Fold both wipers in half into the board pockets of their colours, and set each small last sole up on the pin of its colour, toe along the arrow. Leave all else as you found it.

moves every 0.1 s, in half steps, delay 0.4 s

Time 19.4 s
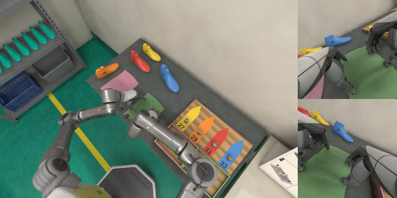C566 R480741322488597519576497565046t514520634i525582636m506582635r489582631e536683244 L461741345517597486425504434070t509507634i517390635m506452586r488458582e357734314

Rt499497501i499504501m500497499r500499500 Lm500500499
Rt498489502i497513502m499482488r499488495
Rt497479501i495520501m499468468r499467477
Rt496476499i494524498m501472456r500464456
Rt497481498i494517497m501486462r503477452
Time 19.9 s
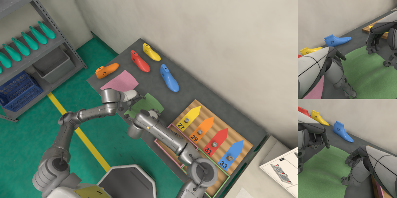C566 R480741322488597519576497565046t514520634i525582636m506582635r489582631e536683244 L461741345517597486425504434073t509510633i516388634m506453581r489456572e357734314

Rm501499481r501494466
Rm500499491r500499488
Rm500499496r500501494
hold
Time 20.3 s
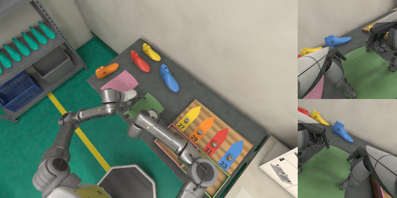C566 R480741322488597519576497565066t510496635i519608636m506548595r489545596e536683244 L461741345517597486425504434073t509510633i516388634m506453580r489456572e358734314

hold
hold
hold
hold
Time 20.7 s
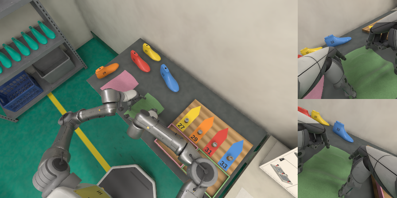C566 R480741322488597519576497565073t509490633i516612634m506547581r489543573e536683244 L461741345517597486425504434073t509510633i516388634m506453580r489456572e358734314

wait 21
Rt500502501i500498501 Lt500498501i500502501
R502498499t501506501i500494501 Lt501495501i500506501
R504500499500498503500t500505501i500494501 L500498497498498501500t501492501i500507501
Rt500507502i500494502m500500499r500500499 Lt500494501i500505501r500500499
R503498500500498500500t500501500i500505499m500501500r500499500 L502498499498498501500t500501500i500494499
R501498502500496500500t501504500i500503499 L500498500t500499500i500495498
R502498499498496501500t501506499i500498499m500500501r500500501 L499498498500498500500t501495499i500499498
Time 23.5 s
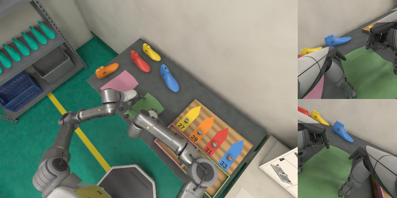C566 R480741322488597519576497565070t509492633i516609635m506547580r489544571e536683244 L461741345517597486425504434070t509508634i516391635m506453580r489456572e358734314

R503498497t501508499i500492499 L499498498500496500500t502491500i500505499r500500501
R503498500498498501500t502509500i500491499 L499498498500496503500t502490500i500505499
R503500500t502510500i500491500 L500500497t502490500i500506499
R504502499501498502500t502511500i500491500 L500502497t502490500i500508500
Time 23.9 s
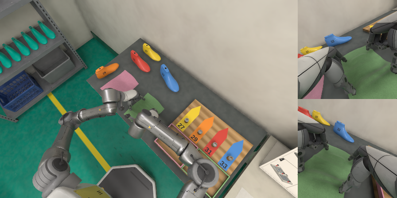C566 R480741323487597518574498567063t510498634i516606636m506547580r489543571e537683244 L461741345517597485426502433063t510504634i517396637m506453580r489456571e358734314

R502504499t501504500i500490500 L500504497500498500500t502491500i500510500
R502506499t501503500i500496500 L500506497t501497500i500510500
R500508497t500502500i500496500 L500510497t500498500i499504500
R500508497 L500508497t500502500
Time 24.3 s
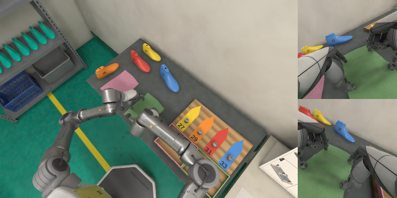C566 R481742323486598517573499568046t512509634i516595635m506547581r489543572e537683243 L461741345516598485427501431048t512492634i517403636m506453580r489456572e359734314

R500506497 L500504497t500496500i500505500m500500499r500500499
Ri500497500m500500499 Lt500502500i501502500m501500500
Rt500507499i501491499m500500497r500500498 Lt500499500i500501500
Rt500500501i499500500m501500500r501500500 Lt500499500m500500501
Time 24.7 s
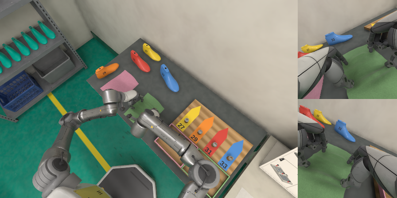C566 R481744323485597517573499569035t513515634i516586635m506547581r489543572e538685243 L461744345516598485428501431035t513485634i516414636m506453580r489456572e358735313

Rt500499500i500503500m500500501r501500500 Lr500500501
Rr500500501
hold
hold
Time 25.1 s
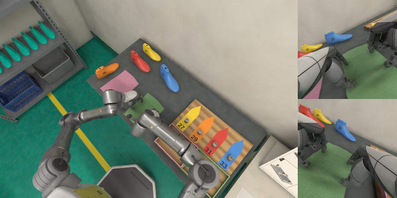C566 R481744323485597517573499569031t513517634i517582635m506547579r489544571e538685243 L461744345516598485428501431034t513485634i516416636m507453580r489456571e358735313

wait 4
R499502498 L502502499
R499504498 L502504499
R500506497502500499500 L499506498
R500506497 L497506497502500499500
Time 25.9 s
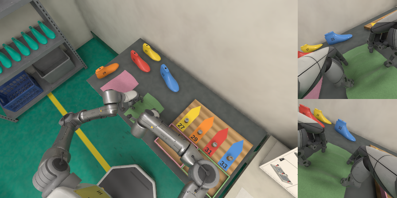C566 R481744323485597517573499569033t513517634i517585635m506547580r489544571e538685243 L461744345516598485428501431032t513483634i516416636m507453580r489456572e358735313

R499506496 L499506496
R500506497502500499500 L500508497502500499500
Lt500501500
Rt500502501i499499500 Lt500500501i500502499
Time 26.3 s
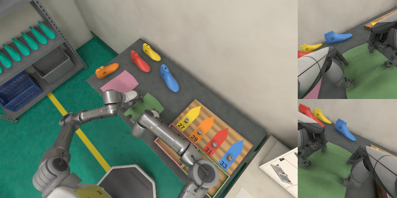C566 R481746323486597518573498569033t513517634i517585635m506547580r489544571e537686243 L461745345517597485428502431032t513483634i516416636m507453580r489456572e358736312

Rt500503500i500497500 Lt500499500i501503499
Rt501508499i501492499m500500498r500500498 Lt500494499i501508499m500500498r500500498
Rt501515498i502486498m500500496r500500497 Lt501487498i501513498m500500496r500500497
Rt501516498i501488498r500500497 Lt501486498i501512498r500500497
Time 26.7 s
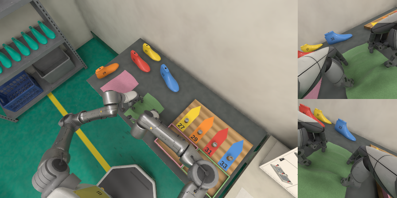C566 R481746323486597518573498569032t513517633i517585635m506547580r489544571e537686243 L461745345517598486428502431031t513482634i516416636m507453580r489456572e358736312

R503506500503500497500t501519497i501487498m500500497r500500497 L502508499502500496500t501481497i501513497m500500497r500500497
Rt500513498i500492499m500500497r500500497 Lt501483498i500507499m500500497r500500497
Rt501514497i501491498m500500497r500500497 Lt502478496i501509498m500500497r500500497
Rt500512497i501491497m500500497r500500497 Lt501482496i501508498m500500497r500499497
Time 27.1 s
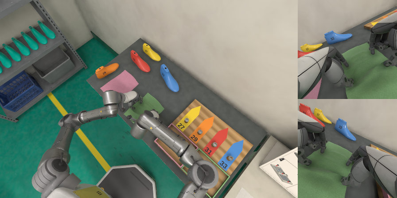C566 R481746323486597518573498569021t514523633i518573634m506547577r489544569e537686243 L460745345516598485428502431024t513481633i517427634m507453577r489456569e358736312

R500500500502500499500t500508499i500494499m500500497r500501497 Lt501484496i501508498m500500497r500499497
R499498498t499506499i500495499m500500497r500501497 L503504497503500497500t500489498i500506499m500500497r500499497
Rt499502500i500498500m500500497r500501497 Lt499492499i500504500m500500497r500499497
Rt498496502i499504502m500501497 Lt500492499i501505499m500499498
